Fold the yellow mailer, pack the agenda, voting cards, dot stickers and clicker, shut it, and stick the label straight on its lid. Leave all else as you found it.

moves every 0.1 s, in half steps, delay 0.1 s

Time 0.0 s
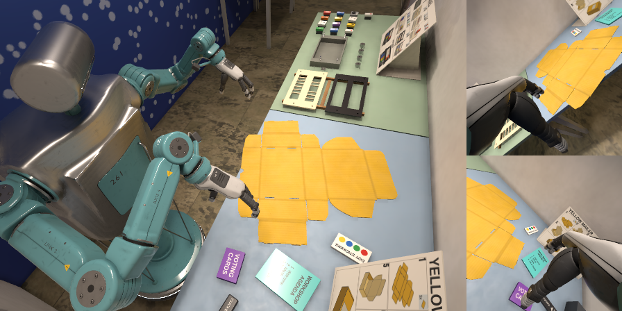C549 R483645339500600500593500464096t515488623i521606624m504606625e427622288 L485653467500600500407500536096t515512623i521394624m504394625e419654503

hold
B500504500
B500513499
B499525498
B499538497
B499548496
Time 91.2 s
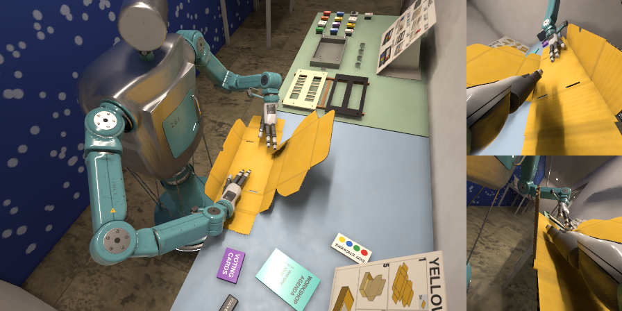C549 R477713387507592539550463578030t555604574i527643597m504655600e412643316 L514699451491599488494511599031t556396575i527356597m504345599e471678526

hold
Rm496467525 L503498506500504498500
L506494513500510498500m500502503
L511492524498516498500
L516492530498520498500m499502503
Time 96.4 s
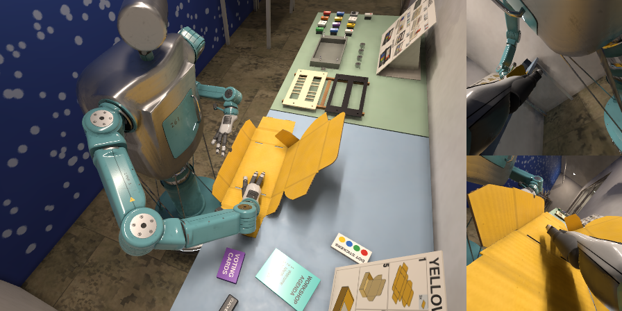C549 R492709380492595529541476588029t555604574i527643597m503653602e430638320 L469712453495595468519532593028t556396575i527356597m504349606e420677527

Rm495488511
L500500502
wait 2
R499516496m495488512
R499518496
R499520496
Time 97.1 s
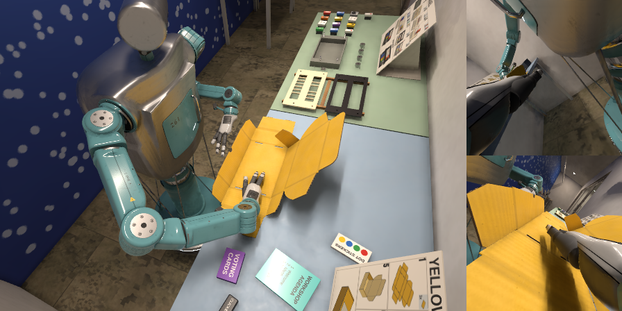C549 R492709380492595529541476588030t555604574i527643597m504654601e430638320 L469712453495595468519532593028t556396575i527356597m504349606e419677527

R498520498
R496520498
R496520498
R496522498
Rm495485515
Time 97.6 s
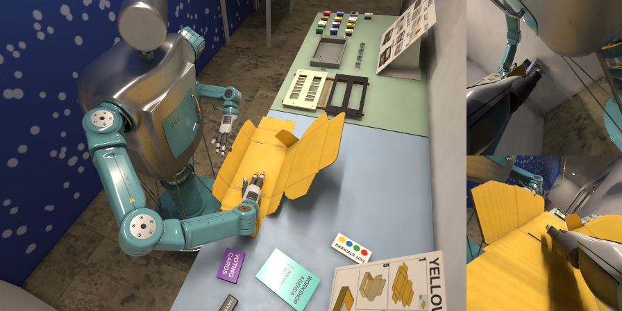C549 R492710380493595530541476588031t555604574i527643597m504656599e429639320 L469712453495595468519532593028t556396575i527356597m504349606e419677527

R497522496
Rm495483516
Rm495483517
Rm495481518
Rm495480519
Rm495479519
Rm495478520
R496516498 L504500499
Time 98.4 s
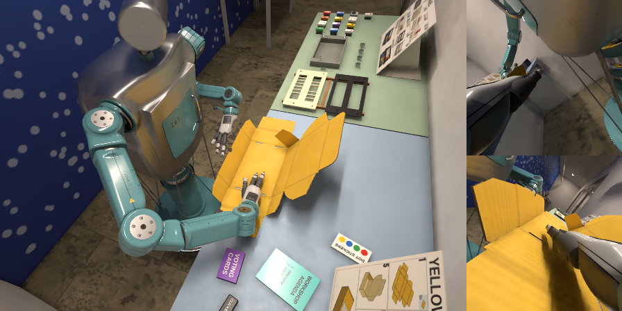C549 R492710380493595531541475588031t555604574i527644596m504656598e429639321 L469712453495595468519532593028t556396575i527356597m504349606e419677527

R496506498491502507500 L510500497
R498492498494504503500m495478520 L517500496
R500478498496506501500m496478519 L521498495502502500500
R507472495498506500500 L523498495502504500500
R519476492498504500500m498485511 L525498495500504500500
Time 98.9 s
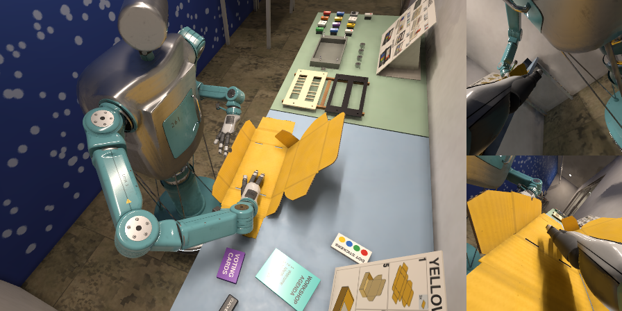C549 R492706380495595532543473586024t555604574i527644597m501642612e427638319 L472712452495595469520531593028t556396575i527356597m504349606e423679526

R530486490498502500500m499491506 L525498495
R536500488m500498502 L525498495500502500500e526512487
R532512490m500503498 L521498495
R521520497m500506496 L517500496500502500500
R510520499m501505496 L510500497
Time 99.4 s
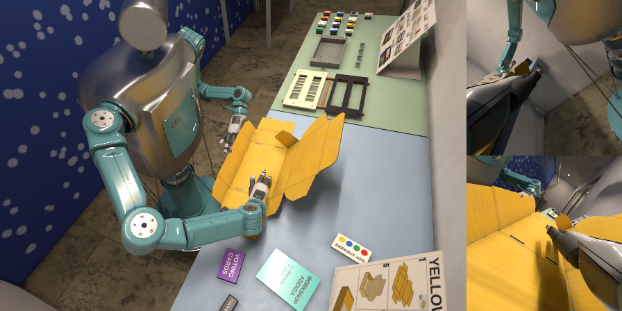C549 R499705378496595532544473586022t555604574i527644597m502638616e431639321 L478711451494595469522532592028t556396575i527356597m504349606e431682524

Rm501504497
Rm501503498
Rm500502498
Rm500504497
R500504500m500504496
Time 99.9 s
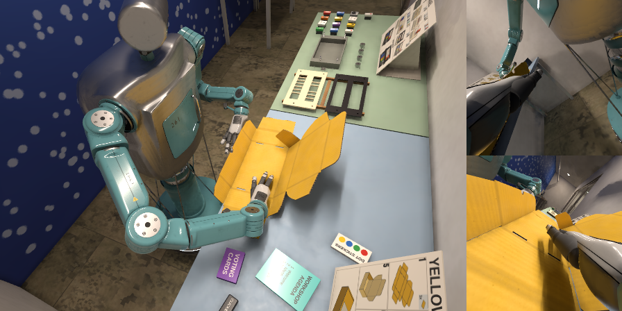C549 R500707378496595531544473586026t555604574i527644597m504646610e432639322 L479711451494595469523532592028t556396575i527356597m504349606e432682524

R498510500m500504496
R496514499m501506493
R496514498
R496514498m501503496
R496512499m500502498
